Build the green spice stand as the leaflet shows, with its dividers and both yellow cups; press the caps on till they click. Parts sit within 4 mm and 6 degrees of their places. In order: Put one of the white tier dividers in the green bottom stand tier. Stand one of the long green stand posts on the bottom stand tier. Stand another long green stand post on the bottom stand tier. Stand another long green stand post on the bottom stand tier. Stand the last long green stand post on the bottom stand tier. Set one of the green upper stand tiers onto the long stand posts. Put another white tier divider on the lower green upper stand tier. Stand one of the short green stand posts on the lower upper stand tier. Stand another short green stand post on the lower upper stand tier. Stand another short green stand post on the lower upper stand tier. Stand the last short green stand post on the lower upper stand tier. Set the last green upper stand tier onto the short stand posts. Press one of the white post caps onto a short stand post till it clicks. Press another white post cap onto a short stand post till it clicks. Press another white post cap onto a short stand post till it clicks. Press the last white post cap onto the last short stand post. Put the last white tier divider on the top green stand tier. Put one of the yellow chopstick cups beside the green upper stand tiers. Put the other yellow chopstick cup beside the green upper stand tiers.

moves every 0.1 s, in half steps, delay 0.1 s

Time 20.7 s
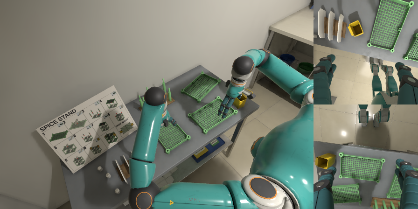C550 R569671385500600501427501432126t500425646i512574647m488574647e612645435 L486665347500600500573500569126t500575645i512426647m488426647e475636279

hold
R500494500 L500494500
R500480500e506476497 L500478500e502490502
R500462500502500502500e512454495 L502460500502500502500e506474501
R502450498e515442493 L502448498e508460499
R502444498e513440491 L502442498500500502500e510456503
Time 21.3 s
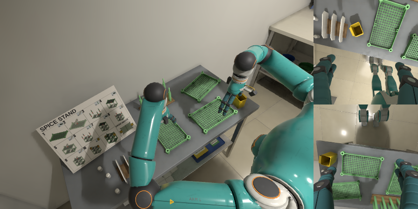C550 R569664385499600502427501432126t500425646i512574647m488574647e613639435 L486658347499600501573500569126t500575645i512426647m488426647e476633279

R500452500500500502500e515446489 L500450500e510456499
R500460500e517452488 L502460500500500500500e512458495
R502462498e519452486 L502462500502500500500e513458493
R502458498502500500500e521450484 L500458498e517454492
R500458500e522446480 L500456498e519450492
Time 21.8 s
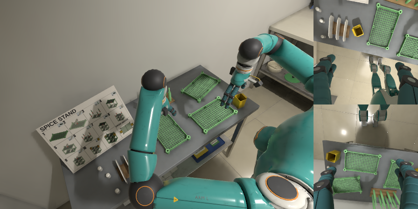C550 R569650385498600503427501432126t500425646i512574647m488574647e619622430 L486643347498600502573500569126t500575645i512426647m488426647e480618279

R500462500e526450479 L500462500e522450494
R500470500498500500500e526460477 L500472502e524456496
R498482502498500498500e528470475 L498486504498500498500e528466497
R496502504498500496500e518490482 L496506504496500496500e520484500
R496510502498500498500 L496512502
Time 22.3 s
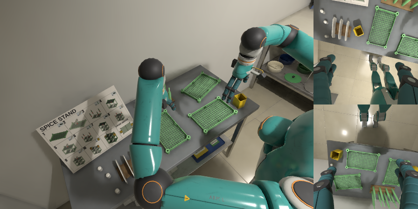C550 R569643385500600502427501431126t500425646i512574647m488574647e625612424 L486637347499600501573500569126t500575645i512426647m488426647e487608278

hold
hold
hold
R513490505e516482504
R527484514e539464508 L500498500
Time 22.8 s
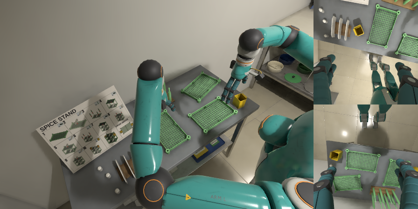C550 R570644386500600501427501432126t500425646i512574647m488574647e627612425 L486639347500600500573500569126t500575645i512426647m488426647e486609278

R551482525e574446513
R574482535e604440512
R588484542e615460509
R592482544498500500500e615480503
R593482546
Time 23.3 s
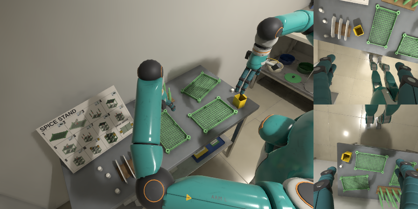C550 R589639395499600501427500432126t500425646i512574647m488574647e654600427 L486639347500600500573500569126t500575645i512426647m488426647e486609278

R593482546
R588482544
R580486539
R557496529
R532506517
